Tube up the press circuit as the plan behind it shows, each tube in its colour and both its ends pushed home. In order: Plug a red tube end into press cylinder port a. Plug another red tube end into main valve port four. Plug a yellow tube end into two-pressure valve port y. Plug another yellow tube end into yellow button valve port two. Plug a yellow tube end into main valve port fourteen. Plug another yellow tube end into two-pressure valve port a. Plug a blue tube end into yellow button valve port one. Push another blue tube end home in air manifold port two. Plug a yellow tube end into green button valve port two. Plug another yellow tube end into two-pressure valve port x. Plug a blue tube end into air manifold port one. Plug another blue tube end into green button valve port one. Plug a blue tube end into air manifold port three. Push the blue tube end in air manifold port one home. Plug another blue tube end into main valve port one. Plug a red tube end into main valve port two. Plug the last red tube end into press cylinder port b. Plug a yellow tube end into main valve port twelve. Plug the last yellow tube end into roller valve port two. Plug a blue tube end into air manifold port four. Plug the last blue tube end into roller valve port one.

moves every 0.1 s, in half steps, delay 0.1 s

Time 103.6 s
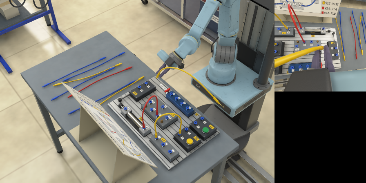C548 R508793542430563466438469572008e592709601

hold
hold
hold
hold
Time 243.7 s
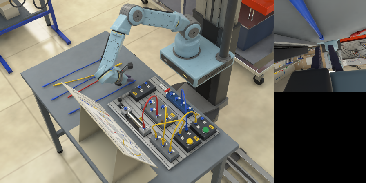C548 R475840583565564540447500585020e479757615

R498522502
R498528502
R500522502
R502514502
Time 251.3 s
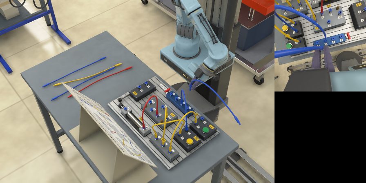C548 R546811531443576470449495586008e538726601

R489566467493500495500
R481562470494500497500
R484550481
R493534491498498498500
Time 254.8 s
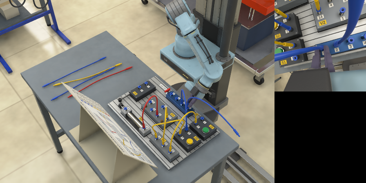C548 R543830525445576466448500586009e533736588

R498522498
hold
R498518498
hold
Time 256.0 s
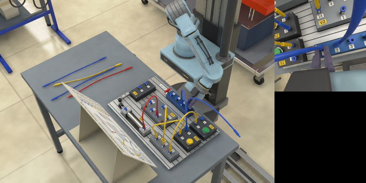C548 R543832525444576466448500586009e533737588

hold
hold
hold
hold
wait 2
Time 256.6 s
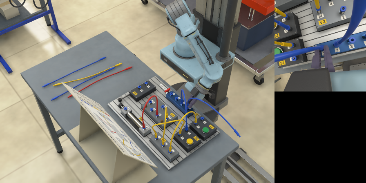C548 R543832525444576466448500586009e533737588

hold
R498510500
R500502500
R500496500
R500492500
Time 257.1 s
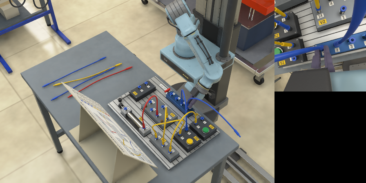C548 R543832525445576466448500585008e533737588

R500490500
hold
hold
R500492500498500502514
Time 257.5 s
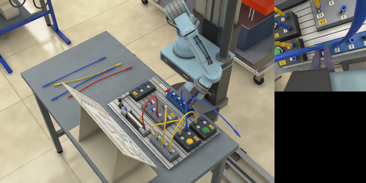C548 R543831525446577467448500585008e532737589

R500492500498500502508
hold
hold
R507494505502502500500
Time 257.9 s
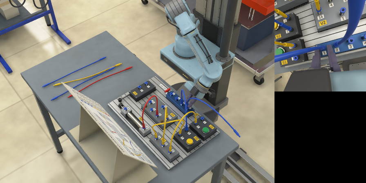C548 R543830524446577466448501585017e533736589

R519478510502504498500
R536456515502508496500e514480519
R550440517503512492500
R559436511505518487500
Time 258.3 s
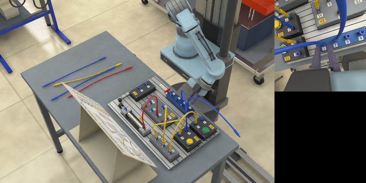C548 R547825526446578469451501587017e535733591

R566446494505522486500
R568460476506524483500
R567468466506526481500
R559476460504526482500
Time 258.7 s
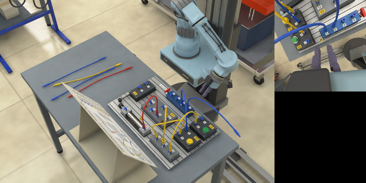C548 R561812526451585480465502594017e541732592

R554480457504526482500e520534458
R550484455500524480509
R542488454496524480500
R536488454494522480500
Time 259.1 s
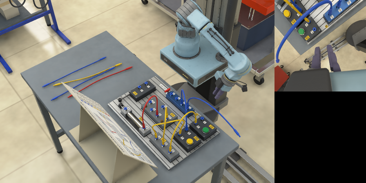C548 R575807515463592492487504599021e547740581

R534488453490520479500
R532490451486522479500
R533490449484520479500
R533490447484520479500e506530475
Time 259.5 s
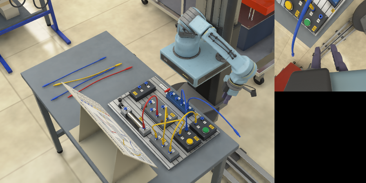C548 R581805506474596490503511599026e549744577

R531490447484520479500
R531492447484518481500
R533490447484518481500
R527492449484520479500
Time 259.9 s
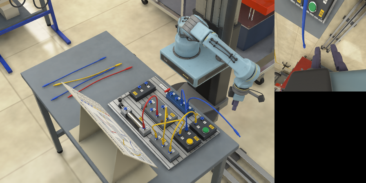C548 R588803494487598482521520596026e552751572

R521494450482520480500
R518496454482520480500
R516498458484520479500
R513498463484518481500
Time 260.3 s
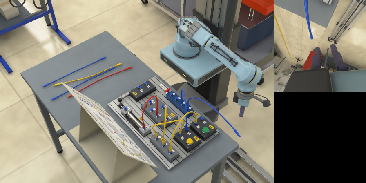C548 R594801483498596471539527588026e555756569

R507496465482518482500
R493504471484518481500e469510495
R477518474489514485500
R470526477491510491500
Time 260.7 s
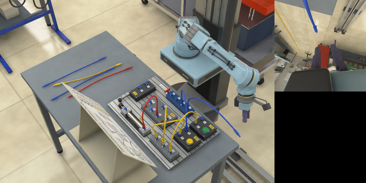C548 R595801476507591460555530578026e552758567

R474528480495506494500
R483520488498502496500
R491510495
hold
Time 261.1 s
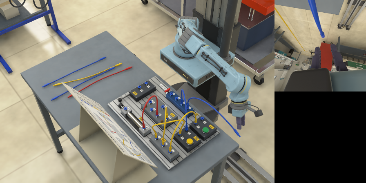C548 R590807471509589456561530573026e546761566

hold
hold
R498508502
R496520502498500498500
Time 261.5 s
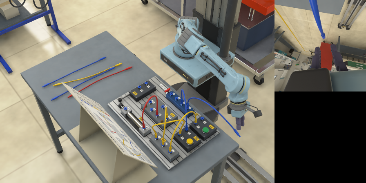C548 R589807472509589456561530574026e546761566

R492532499
R492536499
R496532498
R496522498
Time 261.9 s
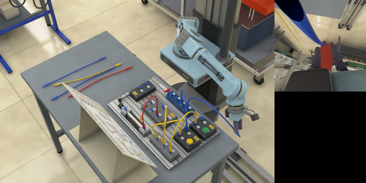C548 R588815471510589455561530573026e543763565

hold
R500502500498502500500
R500500500498502500474
R500500500500500500500
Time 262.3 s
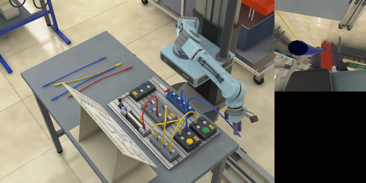C548 R588816471510588454562531572025e542763565

hold
hold
hold
hold
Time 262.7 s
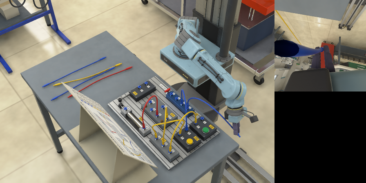C548 R588816471510588454561531573009e543763565

hold
hold
R496500504505500506500
R491498511511498511500
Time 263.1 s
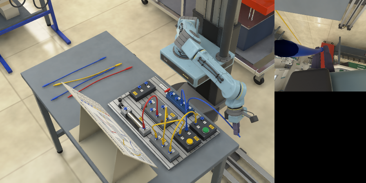C548 R587816471509589455561531573008e543763565

R489496515516498517500
R486496519520498520500
R484496522522496524500
R482494524522496524500
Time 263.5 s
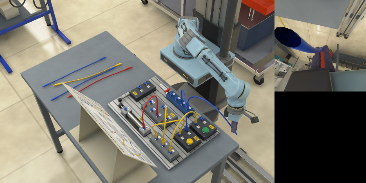C548 R585815475498594467556529578008e548763565

R480496524522498524500
R478498526522498524500
R478498526520496522500
R477498528522494524500e524508496
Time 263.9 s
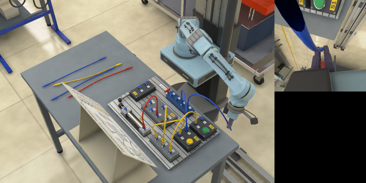C548 R580814481482597482549525584008e556763564

R477500528522496524500
R477504528522496522500
R475504530522494522500
R473504529522494524500
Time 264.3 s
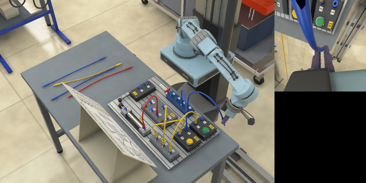C548 R575814487466594497541518589008e561764564

R471508533522494524500
R466510539520494522500
R454516548520494522500
R447522557522492520500
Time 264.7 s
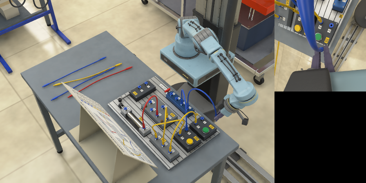C548 R566817497448585510533509594008e562761566

R451530555520492516500
R458536548515494515500e473486509
R475538528509496511500
R487536515507498505500
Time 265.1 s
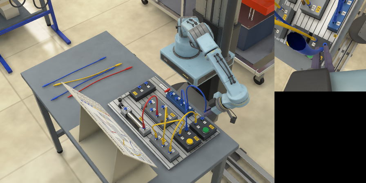C548 R557825506438577517528501596008e557758567

R499520506
hold
hold
hold
R500504500
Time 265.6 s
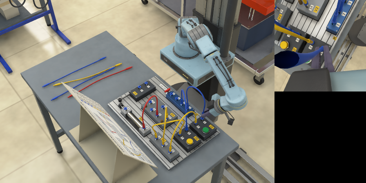C548 R557827507438576518528500596008e557759567

R498510502
hold
hold
hold
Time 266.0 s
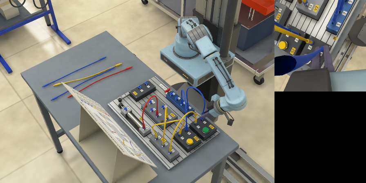C548 R557828507438576518528500596008e556759567

R500502502
R500504502
R500506502
R500506502
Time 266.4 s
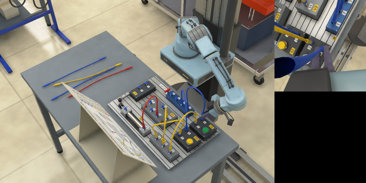C548 R557829508438576518528500596008e556759567

R500506502
hold
hold
R498510502
R498516502
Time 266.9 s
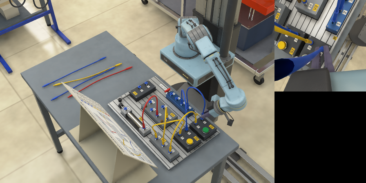C548 R557830508438576517528501596008e556759566

R498520504
R498520504
R498522504502500500500
R496524504
